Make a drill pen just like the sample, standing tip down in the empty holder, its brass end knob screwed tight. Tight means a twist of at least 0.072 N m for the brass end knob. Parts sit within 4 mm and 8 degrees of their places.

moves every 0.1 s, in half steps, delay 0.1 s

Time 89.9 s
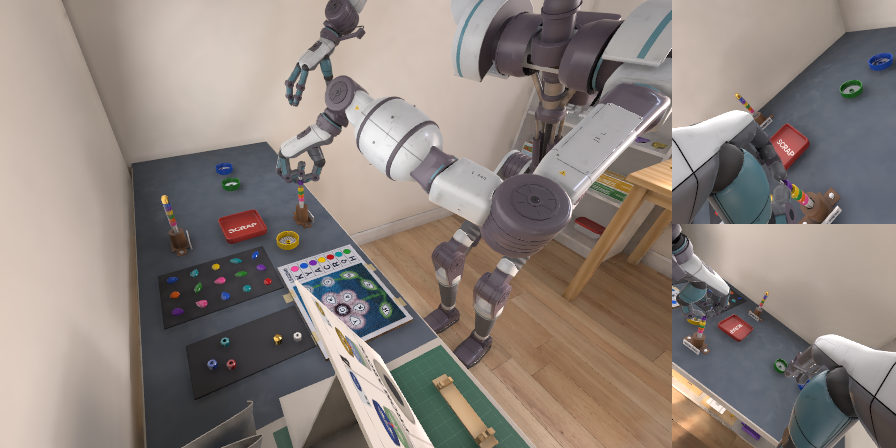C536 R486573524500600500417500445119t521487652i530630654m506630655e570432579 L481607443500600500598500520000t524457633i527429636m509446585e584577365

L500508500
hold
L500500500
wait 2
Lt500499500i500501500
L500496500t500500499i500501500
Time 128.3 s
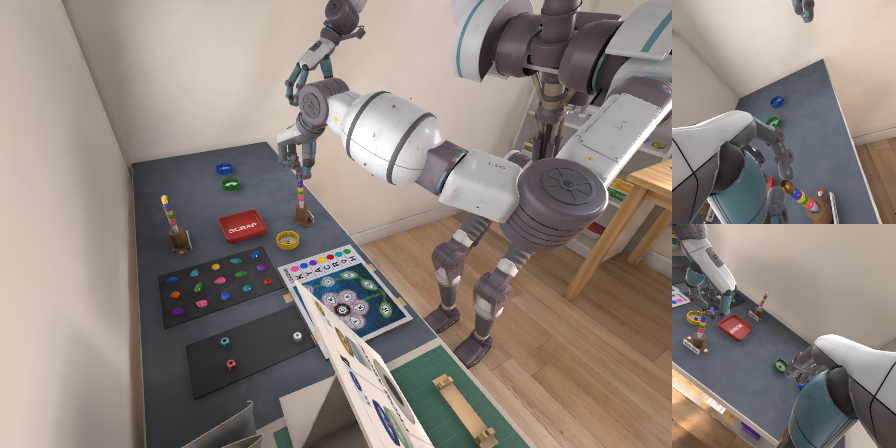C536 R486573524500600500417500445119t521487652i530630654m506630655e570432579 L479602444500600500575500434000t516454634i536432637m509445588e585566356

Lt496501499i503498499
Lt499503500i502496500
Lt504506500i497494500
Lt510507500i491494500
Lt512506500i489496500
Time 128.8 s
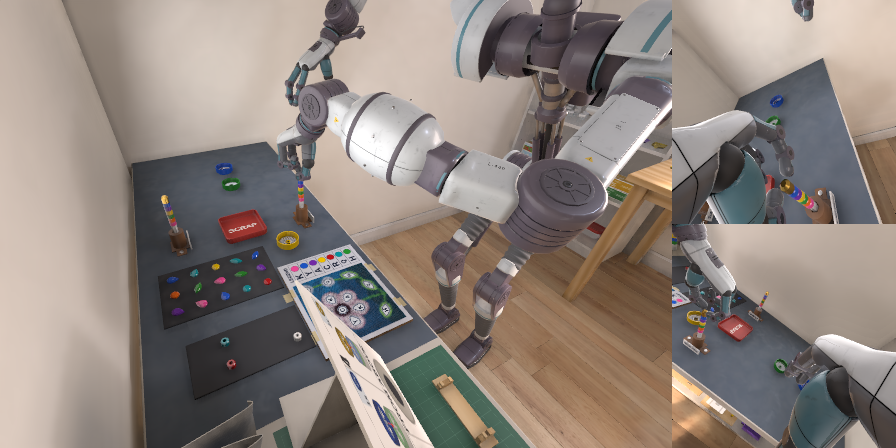C536 R486573524500600500417500445119t521487652i530630654m506630655e570432579 L479602444500600500575500434003t517458634i535426636m509445588e585566356

Lt509502499i492499500
Lt505496499i497504499
Lt502491498i500509498
Lt501490498i501510498
Lt499492498
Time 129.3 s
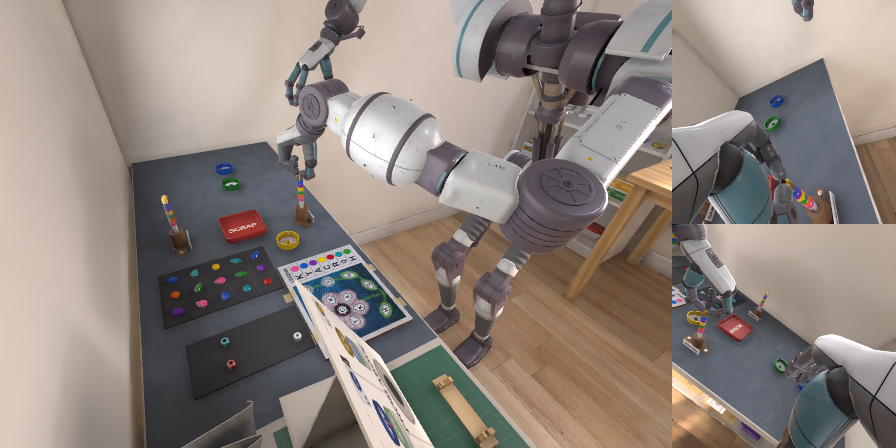C536 R486573524500600500417500445119t521487652i530630654m506630655e570432579 L479602444500600500575500434000t526457633i527429636m509445588e585566356

Lt498492497
Lt497492497i502507497
Lt497491496i503508496
Lt497490496i504508496
Li504509497
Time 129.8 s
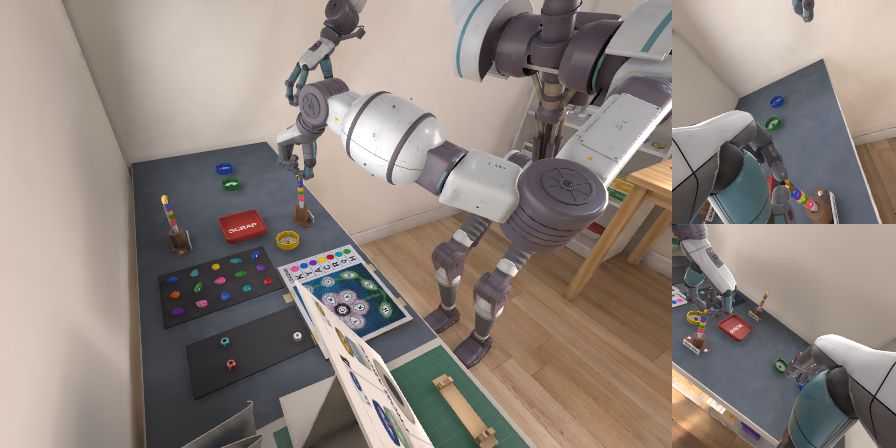C536 R486573524500600500417500445119t521487652i530630654m506630655e570432579 L479602444500600500575500434000t521456634i530429637m509445588e585566356

Lt498489497i503510497
Lt499489497
Li499509496
Lt497498499i502501499
Lt496500499i503498499
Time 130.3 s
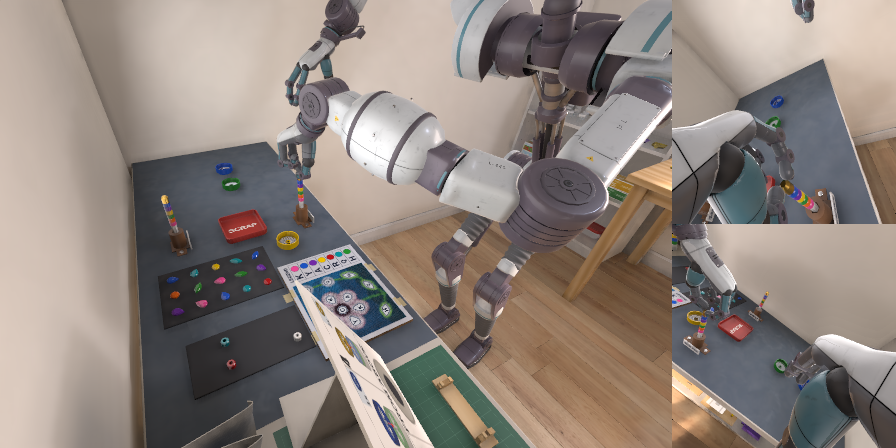C536 R486573524500600500417500445119t521487652i530630654m506630655e570432579 L479602444500600500575500434000t515453635i537432637m509445588e585566356

Lt497502499
Lt501505500i498495500
Lt507507500i493494500
Lt512506500i489494500
Lt511503500i491497500
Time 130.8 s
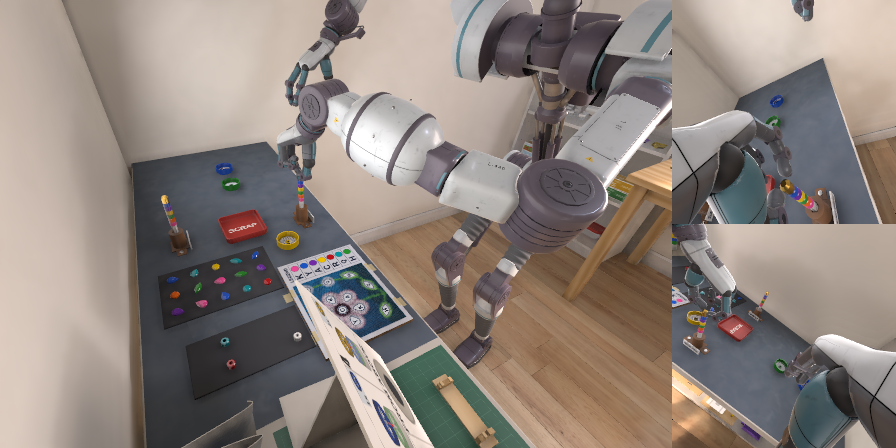C536 R486573524500600500417500445119t521487652i530630654m506630655e570432579 L479602444500600500575500434004t520459634i532425636m509445588e585566356

Lt506498499i495502499
Lt503493498i499508498
Lt501490497i501510497
Lt499492498i501508498
hold
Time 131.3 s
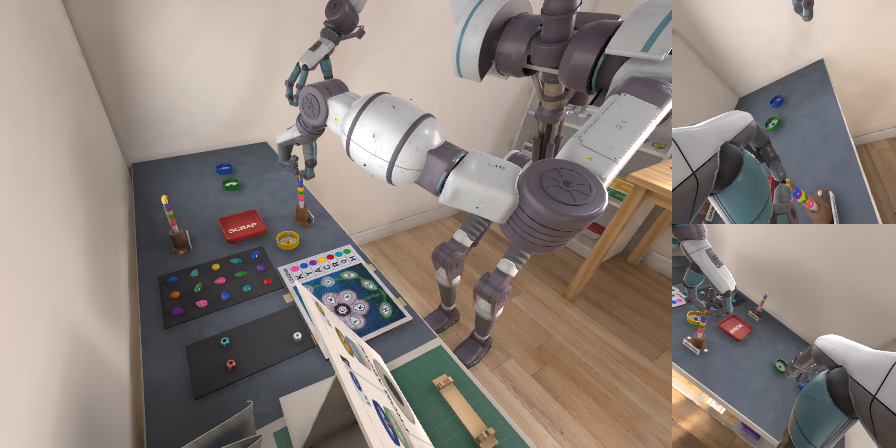C536 R486573524500600500417500445119t521487652i530630654m506630655e570432579 L479602444500600500575500434000t526457633i527429636m509445588e585566356

Lt498492497i502508497
Lt497492497i503508497
Lt497491497i504508497
Lt497490497i503509497
Lt498489497i503509497
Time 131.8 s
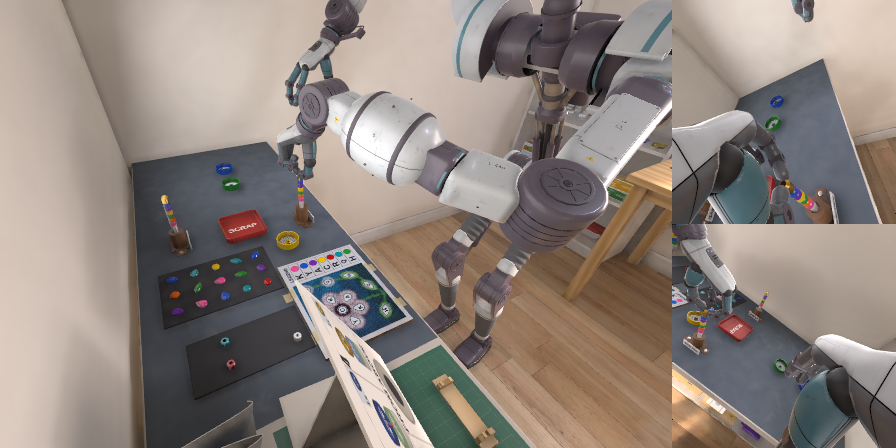C536 R486573524500600500417500445119t521487652i530630654m506630655e570432579 L479602444500600500575500434000t521456634i531429637m509445588e585566356

Li501510496
Lt500489496
Lt497497499i502503499
Lt495499499i503500499
Lt496501499i503498499
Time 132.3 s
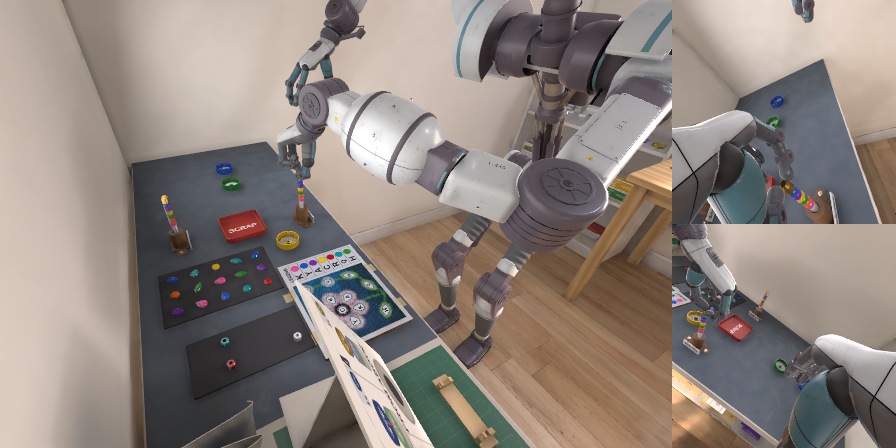C536 R486573524500600500417500445119t521487652i530630654m506630655e570432579 L479602444500600500575500434000t514453634i537433637m509445588e585566356

Lt499504499i501496499
Lt505506500i495494500
Lt511507500i491494500
Lt512505500i489496500
Lt508501499i493500499
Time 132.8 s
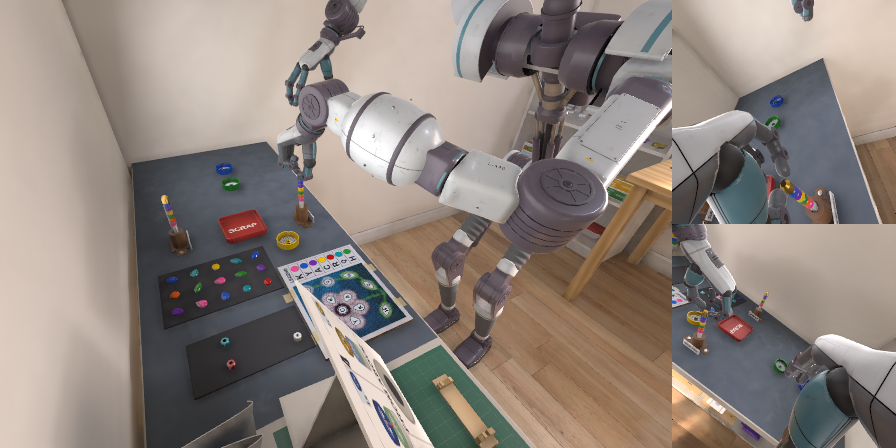C536 R486573524500600500417500445119t521487652i530630654m506630655e570432579 L479602444500600500575500434004t520460634i532425636m509445588e585566356

Lt504495499i497505499
Lt502490498i501509498
Lt500490498i502510498
Lt499493498
Lt498492497
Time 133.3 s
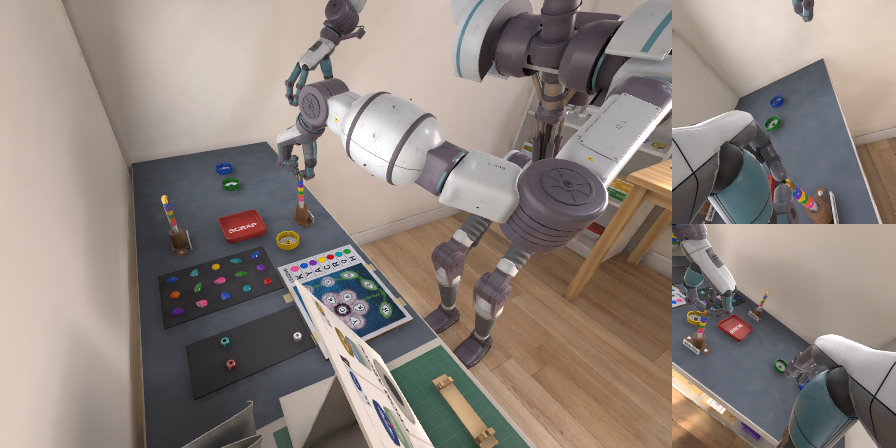C536 R486573524500600500417500445119t521487652i530630654m506630655e570432579 L479602444500600500575500434000t526457634i527429636m509445588e585566356

L500504500t498492497i502508497
Lt497491496i503508496
Lt497490496i504509496
Lt497490496
Lt498489497i501510497
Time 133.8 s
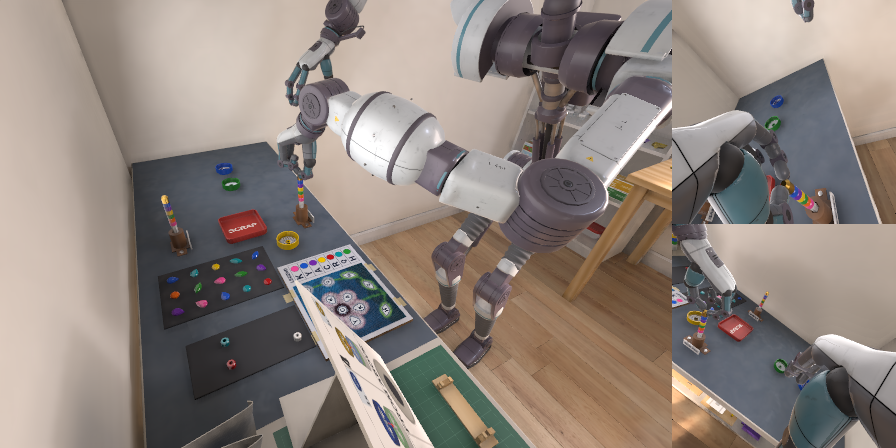C536 R486573524500600500417500445119t521487652i530630654m506630655e570432579 L479602444500600500575500434000t520456634i533430637m509445588e585566356

Lt499489497i500510496
Lt497496499i502504499
Lt497498499i503501499
Lt496501499i502498499
Lt498503500i502497500
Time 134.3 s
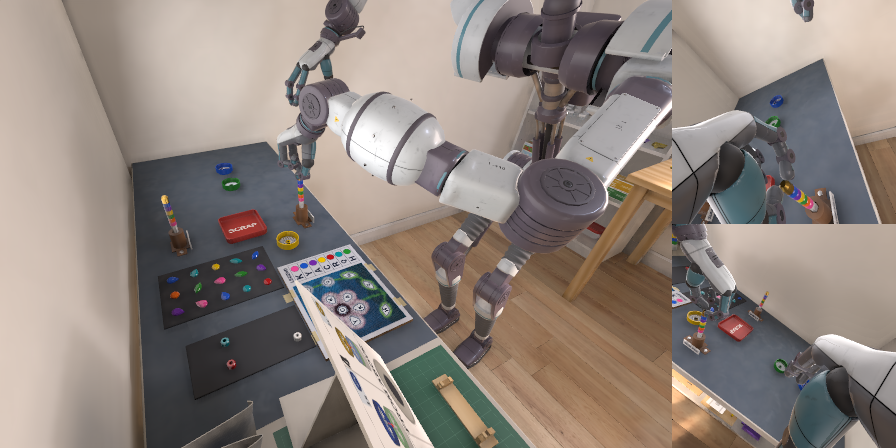C536 R486573524500600500417500445119t521487652i530630654m506630655e570432579 L479602444500600500575500434000t514453634i538433636m509445588e585566356

Lt503506500i498495500
Lt509507500i492494500
Lt512506500i489494500
Lt509502500i491498500
Lt506497499i496503499
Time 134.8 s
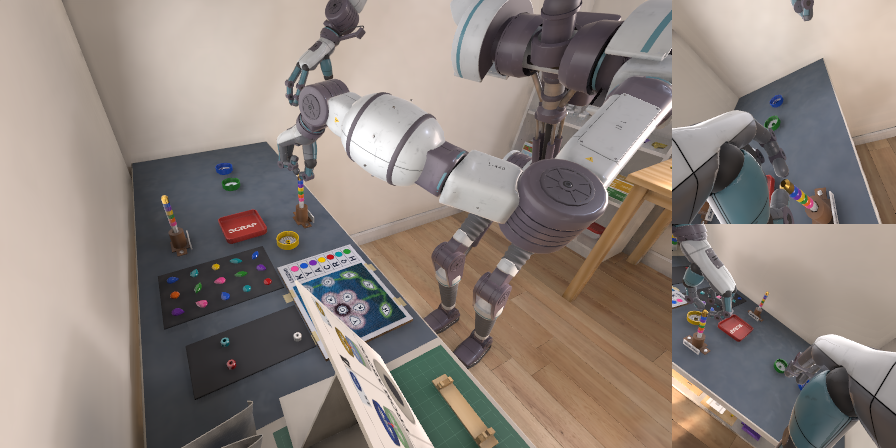C536 R486573524500600500417500445119t521487652i530630654m506630655e570432579 L479602444500600500575500434006t522461634i529424636m509445588e585566356

Lt503492498i500508498
Lt501490497i501510497
Lt499492498
Lt498492497i501507497
Lt498492497i503508497
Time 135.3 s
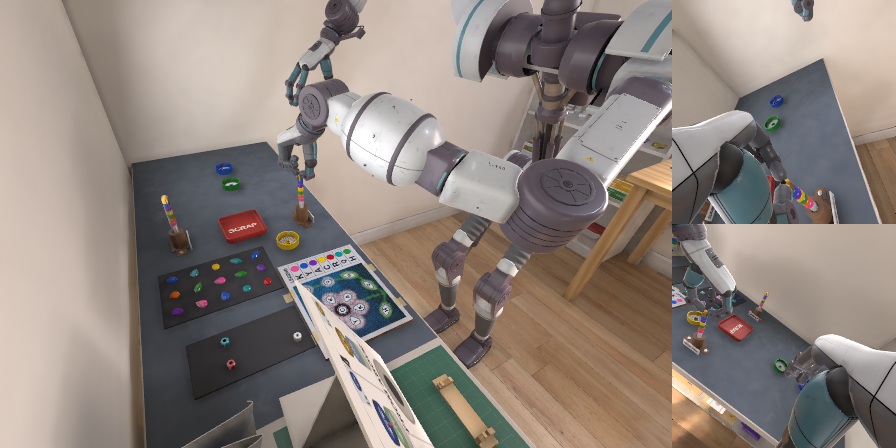C536 R486573524500600500417500445119t521487652i530630654m506630655e570432579 L479602444500600500575500434000t525457634i527429636m509445588e585566356

Lt497491497
Lt497491497i503508497
Lt497490497i503509497
Lt498489497
Li501510496
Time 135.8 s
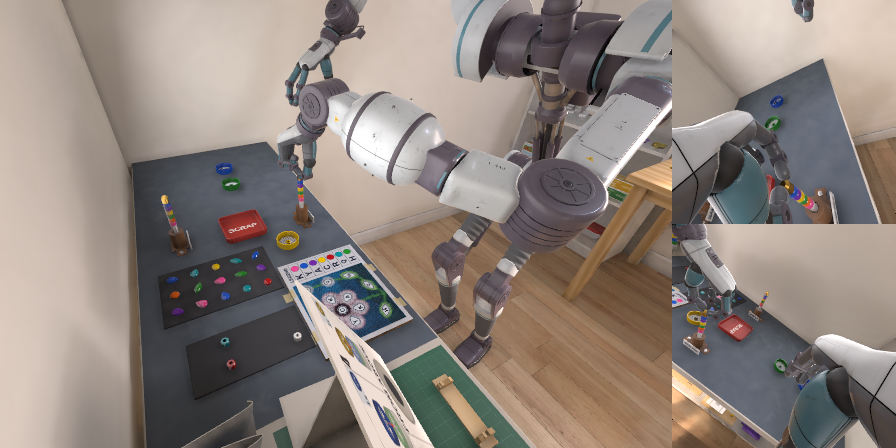C536 R486573524500600500417500445119t521487652i530630654m506630655e570432579 L479602444500600500575500434000t519455635i534430637m509445588e585566356

Lt500489496
Lt497497499i503503499
Lt495500499i503500499
Li503498499
Lt500504499i500495500
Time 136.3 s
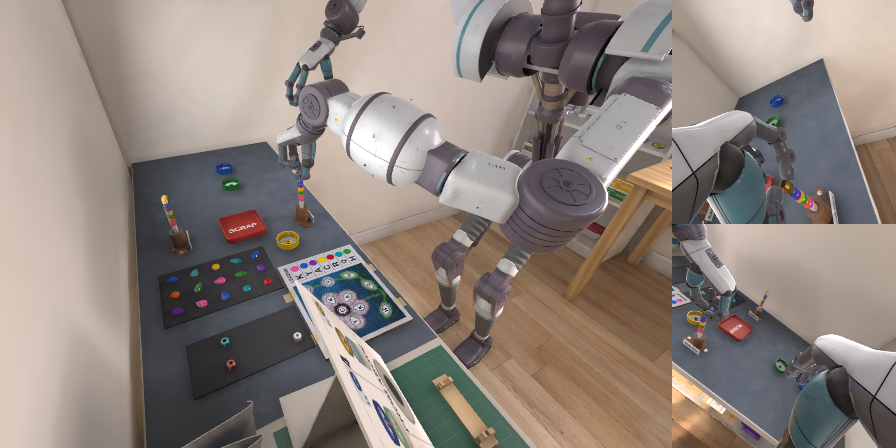C536 R486573524500600500417500445119t521487652i530630654m506630655e570432579 L479603444500600500575500434000t513453634i538432636m509445588e585566356

Lt507506499i495494500
Lt512507500i490494500
Lt511505500i490496500
Lt507500500i494501500
Lt503494498i498507498
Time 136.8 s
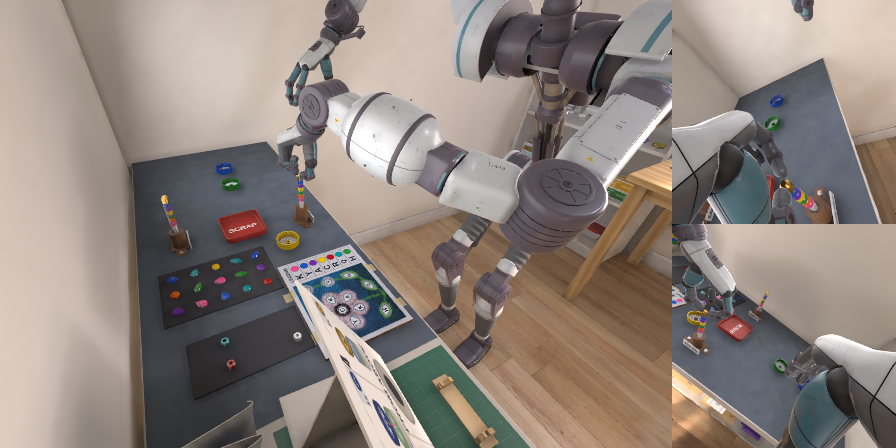C536 R486573524500600500417500445119t521487652i530630654m506630655e570432579 L479602444500600500575500434006t524461633i528424636m509445588e585566356

Lt502490498i501510498
Lt499491498i501509498
Li501507498
Lt498492497i502507497
Lt498491497
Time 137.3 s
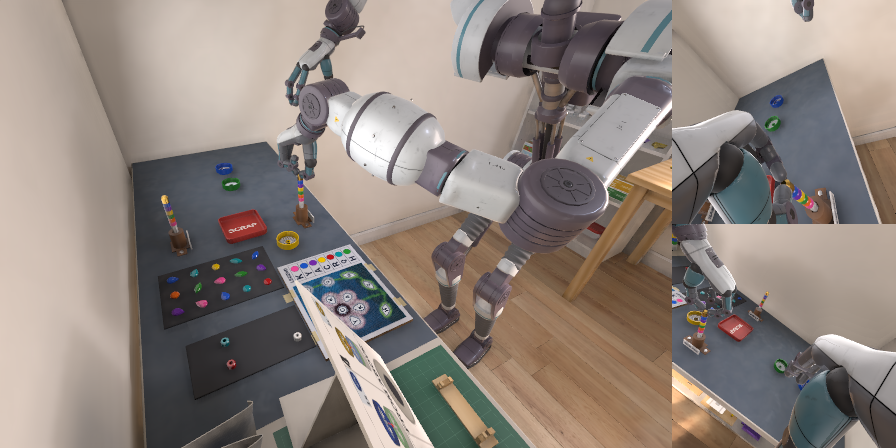C536 R486573524500600500417500445119t521487652i530630654m506630655e570432579 L479602444500600500575500434000t525457634i527429637m509445588e585566356

Lt497491496i503508496
Lt496490496i503509496
Lt496489496i503509496
Lt497489497i502510497
Lt498489496i501510496
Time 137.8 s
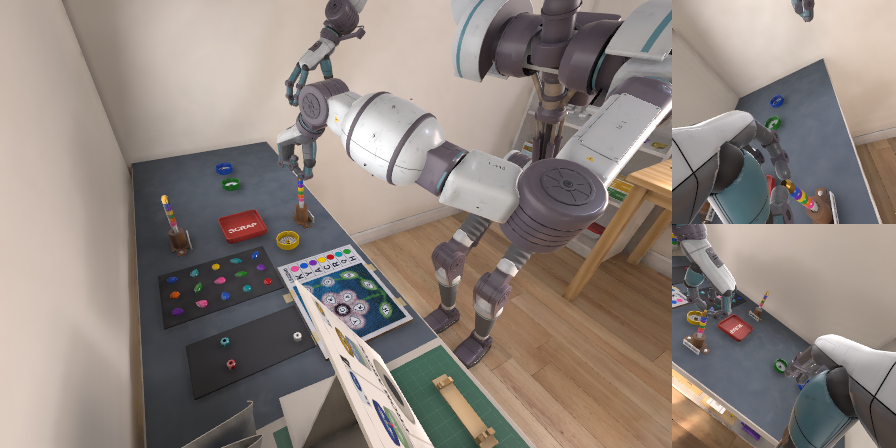C536 R486573524500600500417500445119t521487652i530630654m506630655e570432579 L479602444500600500575500434000t520456634i533430637m509445588e585566356

Lt499491497i499508496
Lt497494498i500505497
Lt495499499i502500499
Lt494502500i503497500
Lt497505500i502494501
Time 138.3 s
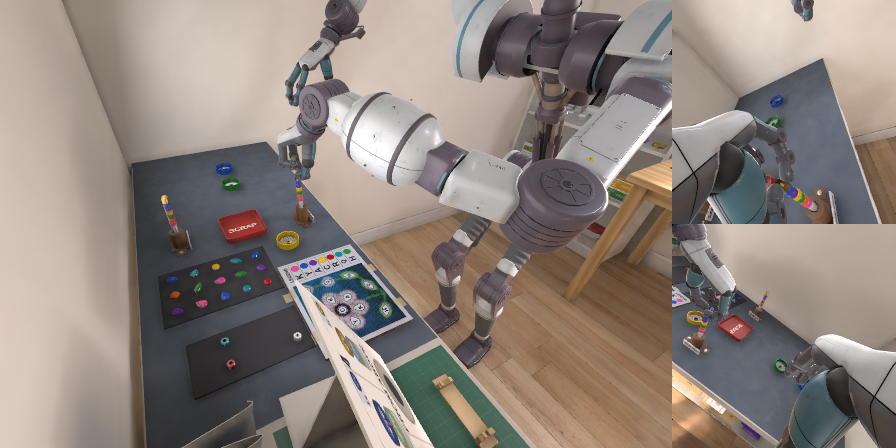C536 R486573524500600500417500445119t521487652i530630654m506630655e570432579 L479603444500600500575500434000t513452634i538433636m509445588e586566356

Lt504507500i497494500
Lt509507500i492494500
Lt511505500i491495500
Lt498499500i501501500
Lt500499500i499499500m500501503
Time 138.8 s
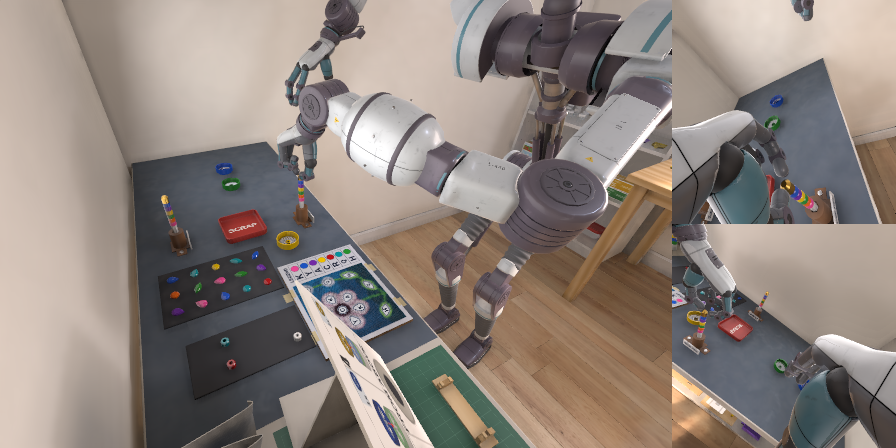C536 R486573524500600500417500445119t521487652i530630654m506630655e570432579 L479602444500600500575500434006t522461634i530424636m509445588e585566356

Lt503500499i496498499m500501505
hold
hold
L502500500t501501500i499500500
L504500500i499500500
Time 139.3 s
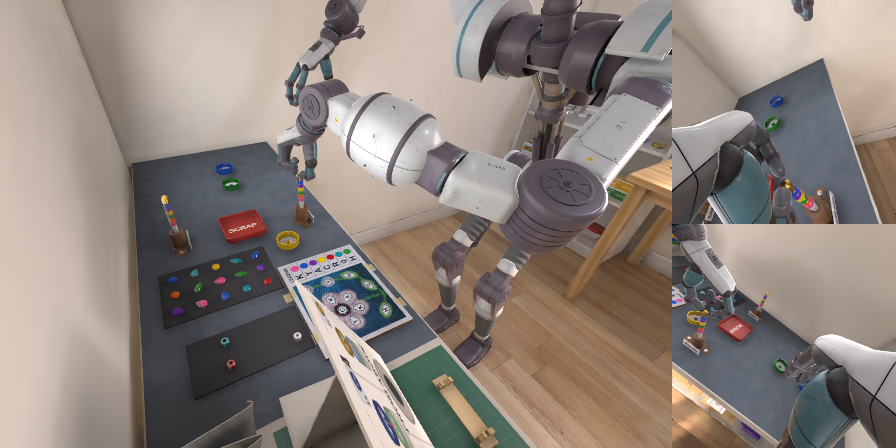C536 R486573524500600500417500445119t521487652i530630654m506630655e570432579 L479602444500600500575500434006t524460633i527423635m509446593e585566356

L504500500
hold
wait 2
Lt500497500i501504500
Lt500495500i501505500
Li501505500
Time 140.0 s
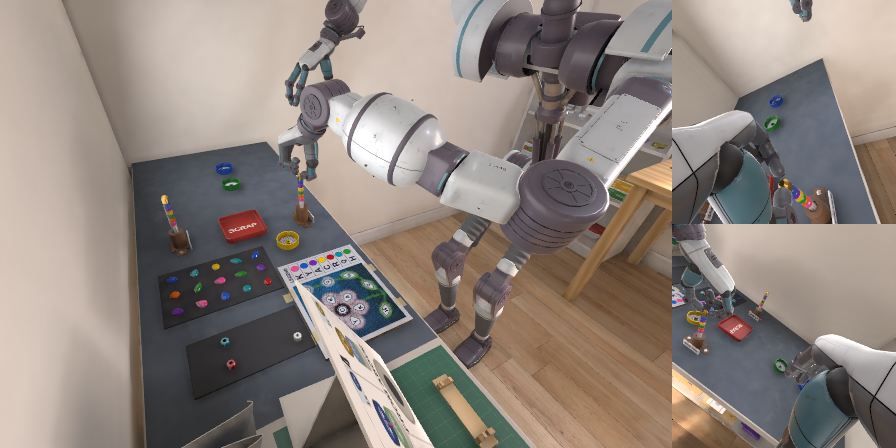C536 R486573524500600500417500445119t521487652i530630654m506630655e570432579 L480602444500600500575500434005t524460633i527424635m509446593e586566356

Lt500497500i500505500
Lt500502500i500501500
Lt501495497i501506497m500500498
Lt501488494i502511493m500501496
Lt502483491i503515491
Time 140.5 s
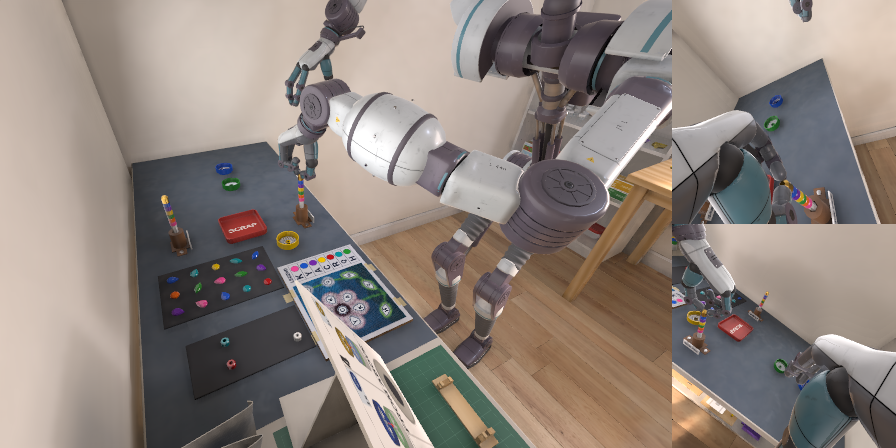C536 R486573524500600500417500445119t521487652i530630654m506630655e570432579 L480602444500600500575500434000t524458633i527429635m509446592e586566356

Lm500500496
Lt502484492i502515492m500500496
Li501514492m500500496
Lm500500496
Lt503486493m500500496
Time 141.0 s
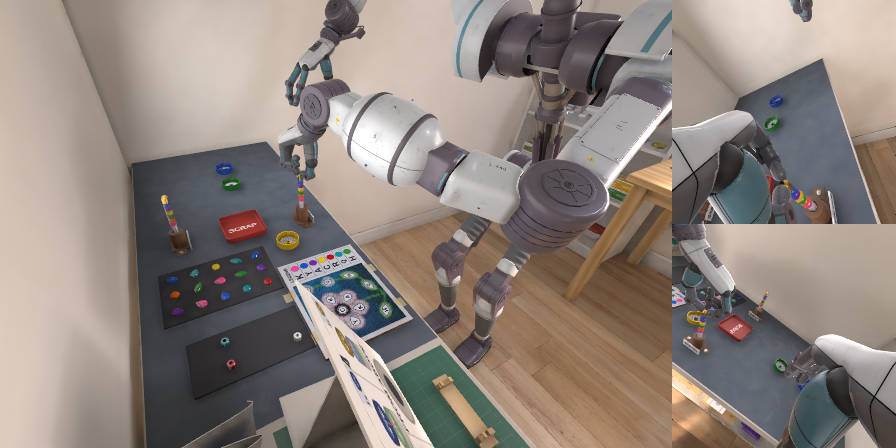C536 R486573524500600500417500445119t521487652i530630654m506630655e570432579 L480602444500600500575500434000t524457633i527429636m509446586e586566356

Lt502489495i500510495m500500496
Lm500500497
Li500511494m500499497
Lt502488494
Lm500498499
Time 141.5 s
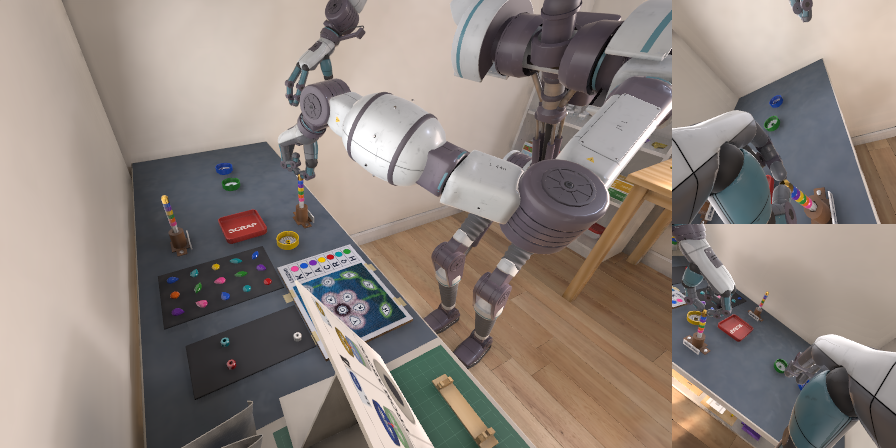C536 R486573524500600500417500445119t521487652i530630654m506630655e570432579 L480602444500600500575500434000t524457634i527429636m509446580e586566356

Lt502489495i502510495m500499499
Lt502492496i501508496
L500500500500508500500e498492500
L500500500500524500500
L498500502500534500500
L498500502500536500500t501491495
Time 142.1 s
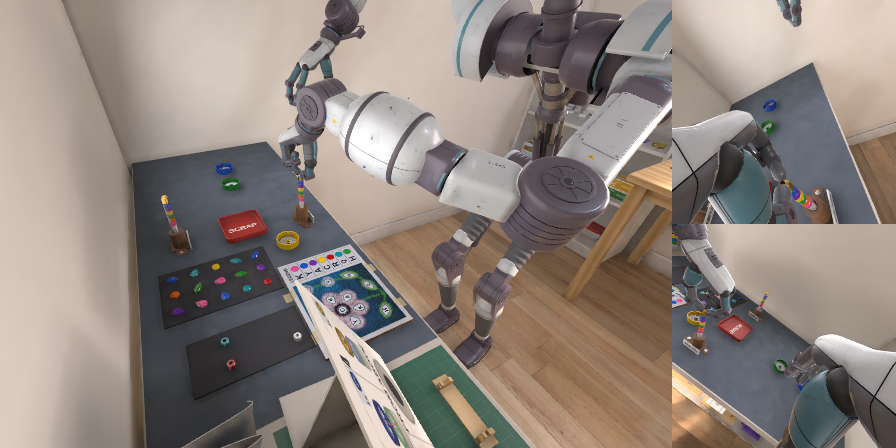C536 R486573524500600500417500445119t521487652i530630654m506630655e570432579 L480602444500600500567500426000t525457634i527429636m509444578e585565356

L498500500500538500500t501489494i502510494
L500500500500538498500t501487494i503512494
L500500502500538498500t500491496i502508496
L500500502500538500500t499492496i501508496
L502502502500536500500
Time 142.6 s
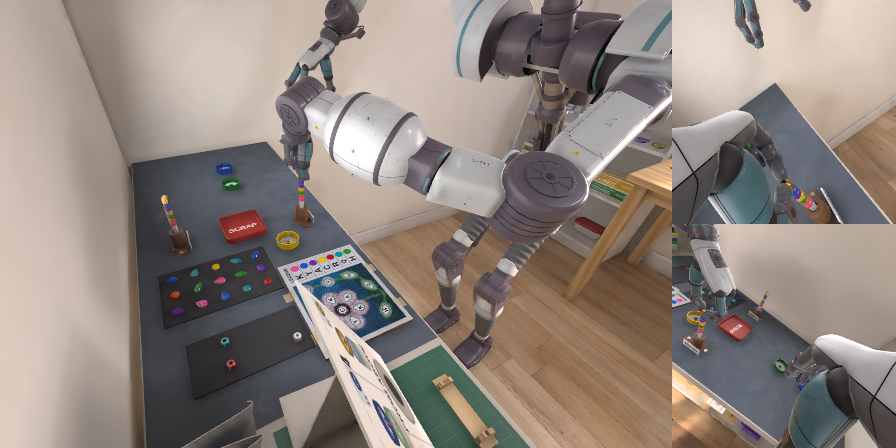C536 R486573524500600500417500445119t521487652i530630654m506630655e570432579 L480602444500600500537500407000t526457634i528428636m509444578e581565361

L502502502500536498500e476490524
L502502502500538498500t499491495i502509495
L500500502500538500500t499490494i502511494
L500500502498538500500t499489494
L502500502498538498500t499490495
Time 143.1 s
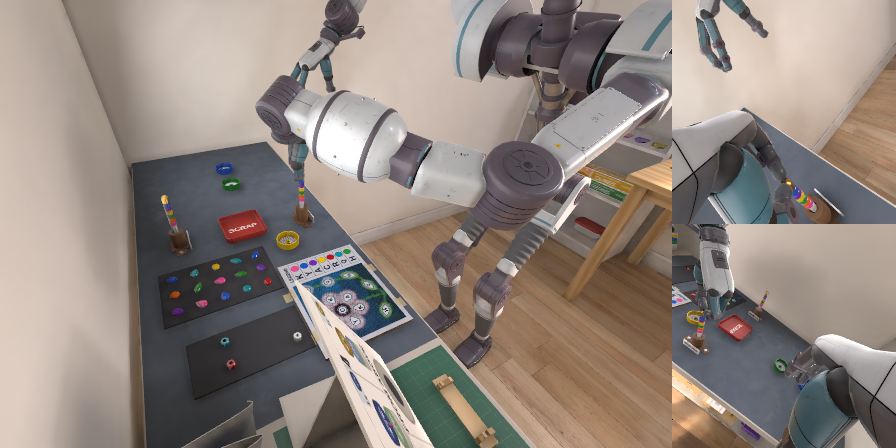C536 R486573524500600500417500445119t521487652i530630654m506630655e570432579 L480602445499600501504501400000t526457633i527429636m509444578e576564368

L502500502498538498500t498489494
L502500502498538500500t499487493i503513492
L502500502500532500500t499485492i503515491e478482527
L502502500500522500500t499484491i503516490
L502500500498514500500t500483491i504517490
